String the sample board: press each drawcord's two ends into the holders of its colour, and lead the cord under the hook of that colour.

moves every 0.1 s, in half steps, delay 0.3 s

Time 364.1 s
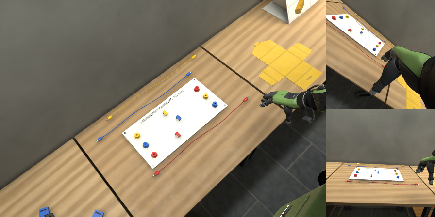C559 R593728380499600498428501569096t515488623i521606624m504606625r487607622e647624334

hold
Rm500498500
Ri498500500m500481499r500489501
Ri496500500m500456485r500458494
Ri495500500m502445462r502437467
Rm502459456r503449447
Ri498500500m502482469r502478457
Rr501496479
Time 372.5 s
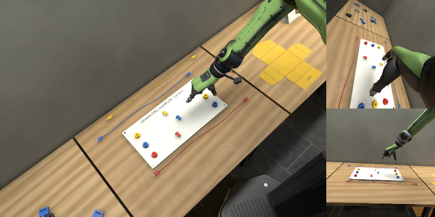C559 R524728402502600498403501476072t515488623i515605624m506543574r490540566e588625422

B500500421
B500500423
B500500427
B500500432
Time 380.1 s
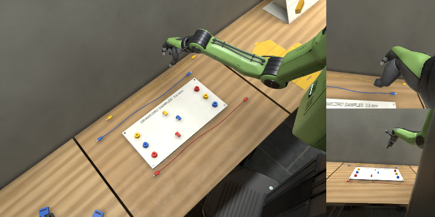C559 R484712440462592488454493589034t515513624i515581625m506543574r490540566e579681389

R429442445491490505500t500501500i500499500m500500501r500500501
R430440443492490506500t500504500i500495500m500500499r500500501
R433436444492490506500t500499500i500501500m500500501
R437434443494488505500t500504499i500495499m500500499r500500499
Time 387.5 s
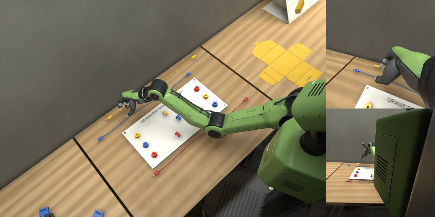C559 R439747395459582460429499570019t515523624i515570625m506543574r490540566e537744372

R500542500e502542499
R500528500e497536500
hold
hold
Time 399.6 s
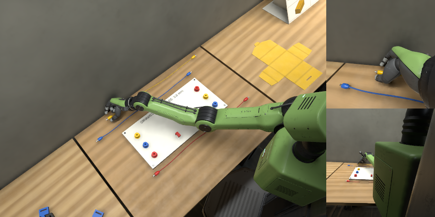C559 R416768402445574461439496579019t515527624i515578626m507544575r490540566e528741378

R499500493i501491500
Ri501491500
hold
hold
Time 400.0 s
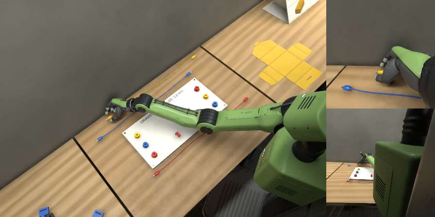C559 R416768401440570460441496581017t515527624i514573626m507544574r490540566e530744377

R500500500
hold
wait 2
R500502500
R501504502
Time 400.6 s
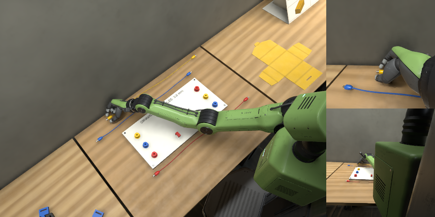C559 R416768401440570460441496581013t515527624i515567626m507544574r490540566e530744377

R501506504
R501506507
R501506507503500500500
R501508504
R501508504
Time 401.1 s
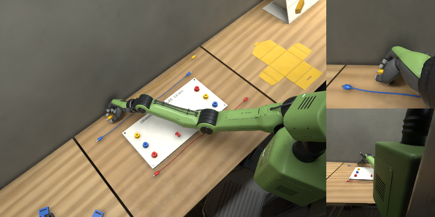C559 R416769401440570460441496581013t515527624i515567626m507544574r490540566e530744377

R500506503
hold
hold
R501504502
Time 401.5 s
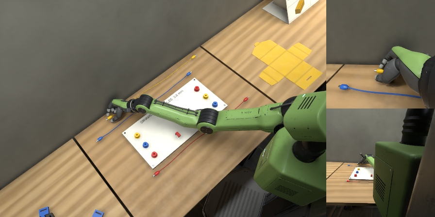C559 R416771402440570461441495581013t515527624i515567626m507544574r490540566e530744378

R503504503t499503500i500495500
R503504503t499504500i500494500
Rt499504500i501494500
R501504502t499505500i501493500
Rt499505500i501494500
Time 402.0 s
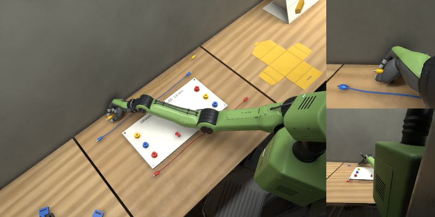C559 R417771403440570461441495581011t516528625i515565626m507544574r490540566e530744378

Rt498505500i500494500
Rt498502499i500497499
Rt499509497i502490496m500500499r500500498
Rt499517494i503483493m500500497r500500497
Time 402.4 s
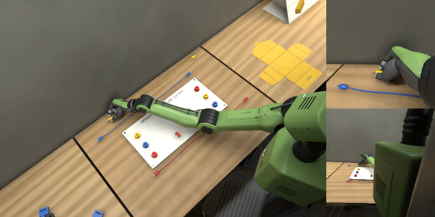C559 R417771403440570461441495581004t517532625i516558626m507544574r490540566e530745378

Rt500523492i504479491
Rm500500497r500500497
Rm500500497r500500497
Rm500500497
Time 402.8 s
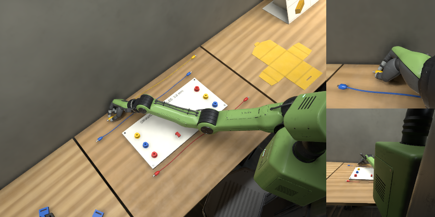C559 R417771403440570461441495581002t517533624i516555625m507544572r490540564e530745378

Rm500500497r500500497
hold
Rm500500497r500501497
R502498499
R503494497502498499500
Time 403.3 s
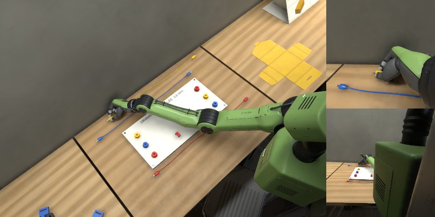C559 R417771403440570461441495581002t517533625i516555625m507544568r490540560e530745378

R505488496502498496500t500519493i503483493m500500497r500501498
R506482495500498497500t501512496i502489496
R508478494500498497500t501510497i502491497m500501498
R508482494500498497500r500501499
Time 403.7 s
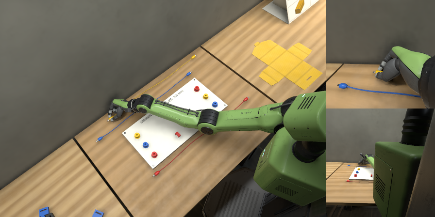C559 R417771402441571461441495580001t516533625i516555625m507544565r490541558e531745377

R505486496500498497500i501491497
R505490496500498497500
hold
hold
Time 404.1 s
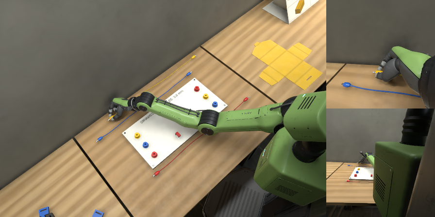C559 R419767401443572460440496580003t516533625i517556626m507545563r490543556e531746377

hold
R499496498
R499486498e498486501
R500474500e500472500
R500462500e500462500
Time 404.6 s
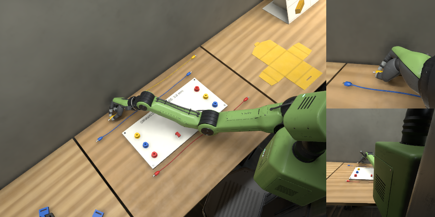C559 R420766401444573460439497579003t516533625i516556626m507545563r490543555e531746377

R500454500e498458501
R500448500t502511497e498456501
R500450500e498456501
R500456500e500458500
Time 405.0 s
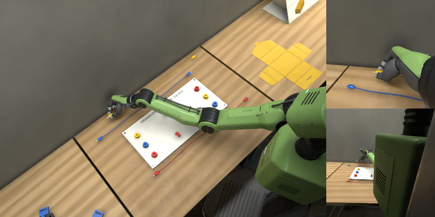C559 R419759401444573460439497579003t516533625i516556626m507545563r490543555e531741377

R500458500e500460500
R500462500e500460500
R500462500e500460500
R502462499e500460500
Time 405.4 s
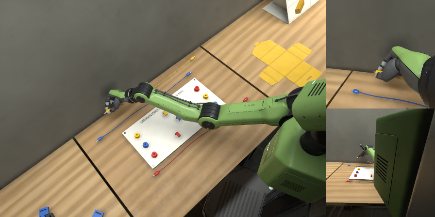C559 R419748401444573460439497579003t517533625i516556626m507545563r490543555e530731377

R502458499e500458500
R500456500e500456500
R500458500e498456501
R500458500e500456500
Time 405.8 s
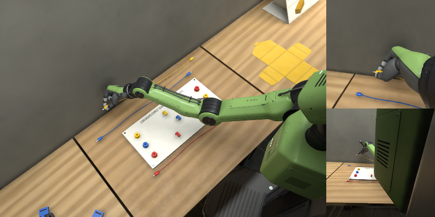C559 R419740401444573460439497579003t517533625i516556626m507545563r490543555e530723377

R500460500e500456500
R500468500e500460500
R500482500e500474500
hold
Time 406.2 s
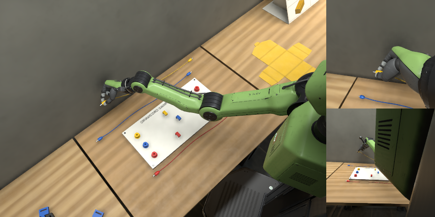C559 R419730401444573460439497579003t517533625i516556626m507545563r490543555e530713377

hold
hold
hold
hold
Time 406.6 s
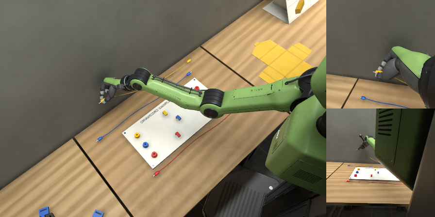C559 R419727401444573460439497579003t517533625i516556626m507545563r490543555e531707377

hold
R500498500
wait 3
R506504501506496498500
R511510504510494497500
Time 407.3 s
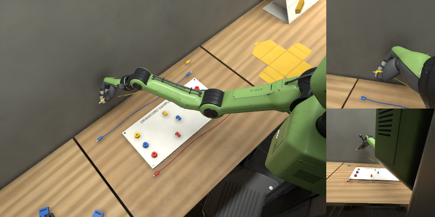C559 R419727401444573460439497579003t517533625i516556626m507545563r490543555e531707377

R515512506513492497500
R518514506516490497500
R518514506517488496500t502511497i501491497
R521518506519488495500
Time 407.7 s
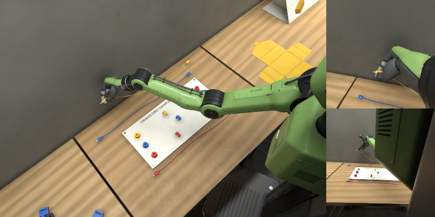C559 R421728402447576462436494577003t517533625i516556626m507545563r490543555e531708377

R522516508520488496500
R525518508522488495500
R526518507523486494500
R528518509523486494500
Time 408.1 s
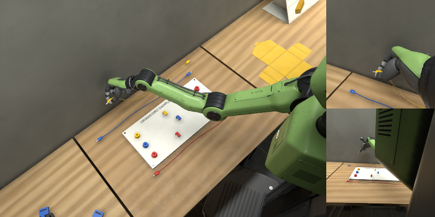C559 R426732404453583470429484569002t518533625i516556626m507545563r490543555e535714376

R530518509523486494500
R530518509525484493500
R530518509526484494500
R533518509528484493500
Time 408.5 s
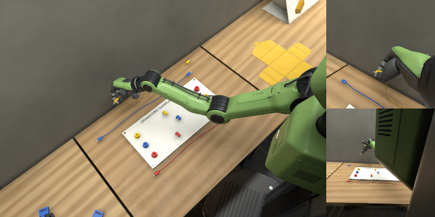C559 R431736405458588479422477559002t518533625i516556626m507545563r490543555e538717376

R536518509526484491500
R536516509528484493500
R537516511529482492500
R539516510528482490500
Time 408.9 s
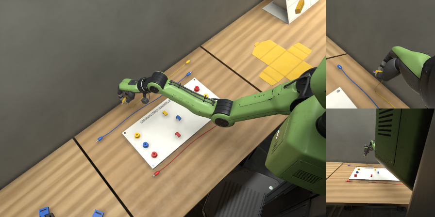C559 R438740408465593493415471543002t518533625i516556626m507545563r490543555e543723375

R539516510528484490500
R537514511529484492500
R536512509529482492500
R538512508528482490500
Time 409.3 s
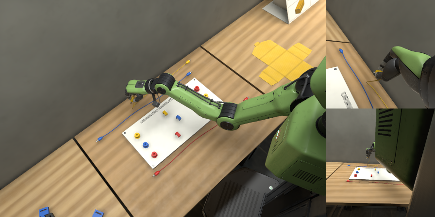C559 R447743410471595509408469525002t518533625i516556626m507545563r490543555e549728374

R538510508526484491500
R538508508526484491500
R538508508526484491500
R536508507525484490500
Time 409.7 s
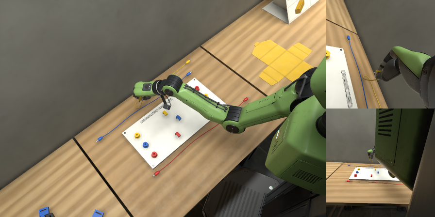C559 R455746412475593527404472506002t518533625i516556626m507545563r490543555e555733373

R535506505525484490500
R535504505525484490500
R533504506524486491500
R532502508522486492500
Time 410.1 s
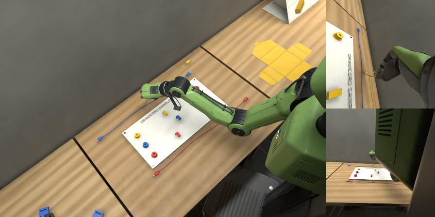C559 R464747413477587543403480487002t518533625i516556626m507545563r490543555e562738371

R531502506522488492500
R529502504519488492500
R525500503518488493500
R525498503518490493500
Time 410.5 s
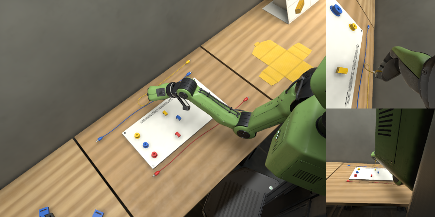C559 R471748415477580556404490474002t518533625i516556626m507545563r490543555e568741370

R523498502515490493500
R518500500513492494500
R510500502
hold
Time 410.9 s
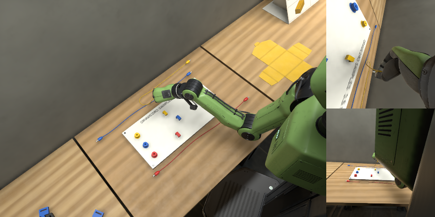C559 R476748415476573564406499465002t518533625i516556626m507545563r490543555e572742368

Rt500510497
hold
hold
hold
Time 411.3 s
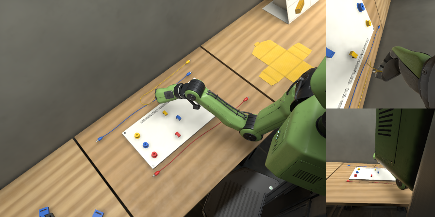C559 R478748415475571566407501464002t518533625i516556626m507545563r490543555e573743368

hold
R501498502
hold
R500500500
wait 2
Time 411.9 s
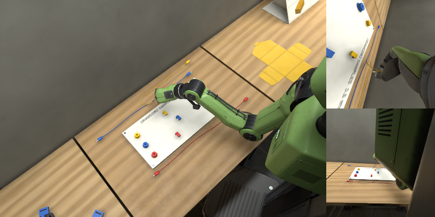C559 R478747415475571566407501464002t517533625i516556626m507545563r490543555e573743369

B500500504
B500500517
B500500535
R498500497 B500500550
B500500560
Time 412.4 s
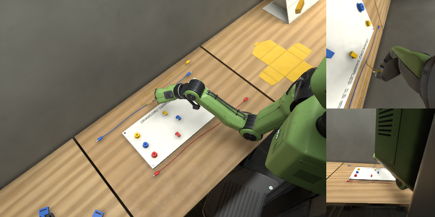C559 R477748414475571565407501463002t517533625i516556626m507545563r490543555e573743368

B500500564
R500498500502500499500 B500500562
B500500554
R500500500 B500500540
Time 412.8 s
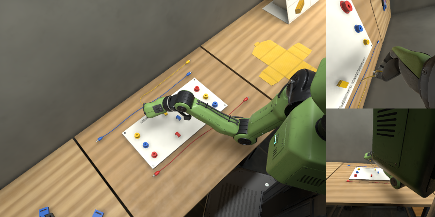C559 R461748390463571560415501447002t517533625i516556626m507545563r490543555e563743362

B500500523
R501500502
hold
hold
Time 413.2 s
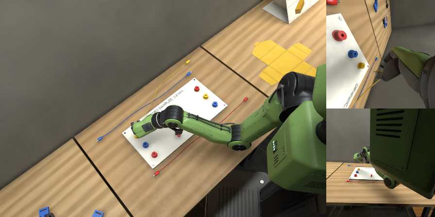C559 R452748373456571555423502437002t517534625i516556626m507545563r490543555e558743358

hold
hold
R500500500
hold
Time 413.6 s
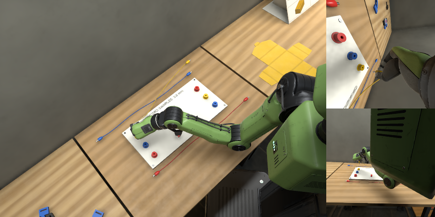C559 R452748372456571555423502436002t517534625i516556626m507545563r490543555e557743358

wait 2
R500502500
R499506498499500503500
R497512499500500504500
R497514499500500504500
R499516496498502507500
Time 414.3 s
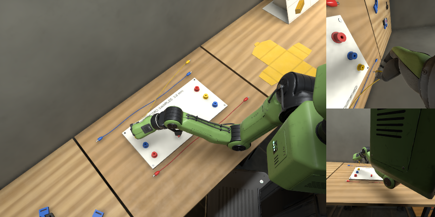C559 R452748373456571555423501437002t517534625i516556626m507545563r490543555e558743358

R499518496499502509500
R497520497499500509500t499510497
R497520497498502507500
R497520497498502507500
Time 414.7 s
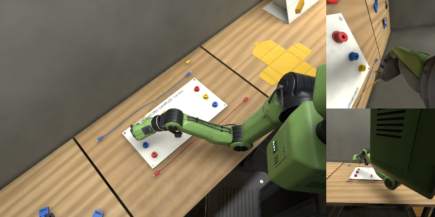C559 R452751372453569555422497437002t517534625i516556626m507545563r490543555e561744357

R497518497498500507500
R499518496500500506500
R499514498500500506500
R499512498500502504500
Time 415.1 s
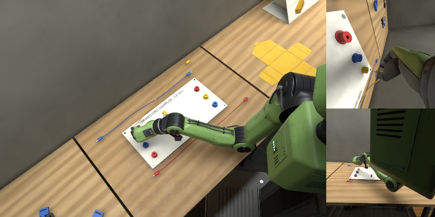C559 R451755372450567555422493438002t516534625i516556626m507545563r490543555e563744356

R497508499499500503500
hold
R500502500
hold
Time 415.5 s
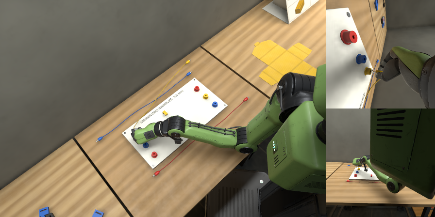C559 R450758371448565555422489438002t516534625i516556626m507545563r490543555e565745356

hold
R502500499498500501500
R503500497
R503502497
hold
R500504500
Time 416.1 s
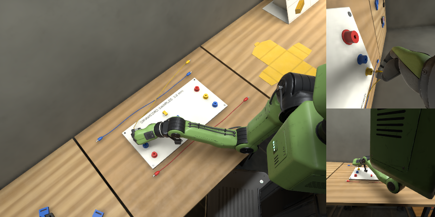C559 R450759371448565554422488439002t516534625i516556626m507545563r490543555e566745356

R500504500t501510497
R501504502
R501504502
R500506500500500500500
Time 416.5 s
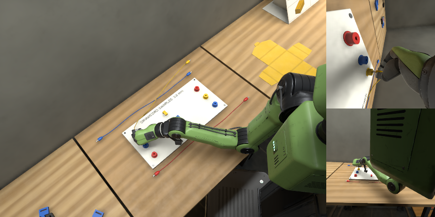C559 R451759371447565554422488439002t516534625i516556626m507545563r490543555e566745356

R500508500
Rt502512496i502488496
R500508500t502514495i502486495
Rt503516494i503484494
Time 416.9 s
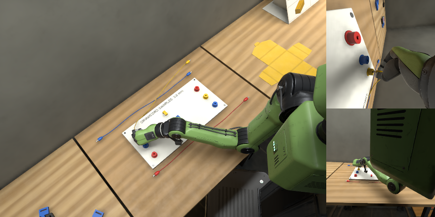C559 R451760371447565555422488439002t516534624i516556626m507545563r490543555e566745356

Rt503518494i503482493
Rt503520493i504480492
Rt503520492i504479491
R500506500
